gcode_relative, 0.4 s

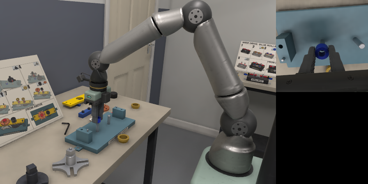R 534 113 939, 0 0 -100, -1 -100 0, 24. Camera 52 833 1360, 38 -86 -33, -90 -43 8

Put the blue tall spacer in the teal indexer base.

G91 G1 X-1.1 Y-1.1 Z-2.5 A0.0 B0.0 C0.0 S18.6
